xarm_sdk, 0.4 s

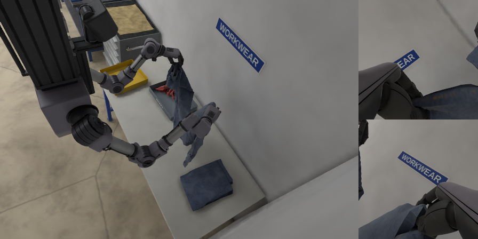R 682 -246 1416, 48 30 -82, 70 43 57, 0, tips 23 61 116, 24 82 129, 5 47 126, -13 68 122, -33 69 110. L 687 127 1455, 47 -31 -83, -69 46 -56, 2, tips 14 -32 124, 21 -50 125, 5 -50 127, -11 -45 121, -28 -48 109. Base. Camera 18 -748 2415, 39 43 -81, 86 -48 16
right.set_servo_cartesian([681.7, -246.2, 1416.0, 145.5, -0.3, 121.5])
right.set_gripper_position(0)
right.move_thumb(22.5, 60.8, 115.5)
right.move_index(23.6, 82.0, 128.9)
right.move_middle(5.0, 47.3, 125.7)
right.move_ring(-12.7, 68.3, 121.8)
right.move_little(-32.7, 69.4, 109.7)
left.set_servo_cartesian([687.2, 127.3, 1454.6, -145.7, 0.0, -123.7])
left.set_gripper_position(20)
left.move_thumb(14.3, -32.3, 124.4)
left.move_index(20.6, -49.5, 125.4)
left.move_middle(5.0, -49.6, 126.9)
left.move_ring(-10.6, -45.5, 120.9)
left.move_little(-28.2, -47.9, 109.4)
base.move(0.0, 0.0, 0.0)

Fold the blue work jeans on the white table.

right.set_servo_cartesian([688.2, -246.9, 1421.6, 145.1, -0.2, 121.5])
right.move_thumb(19.9, 70.7, 109.1)
right.move_index(23.9, 79.8, 128.6)
right.move_middle(5.0, 36.0, 119.3)
right.move_ring(-12.8, 68.3, 121.8)
right.move_little(-32.4, 69.5, 109.7)
left.set_servo_cartesian([693.3, 127.3, 1459.7, -145.3, 0.2, -123.3])
left.set_gripper_position(0)
left.move_thumb(19.5, -71.0, 105.8)
left.move_index(18.5, -28.0, 115.0)
left.move_middle(5.0, -36.1, 119.2)
left.move_ring(-10.8, -42.0, 119.1)
left.move_little(-28.4, -48.6, 109.4)
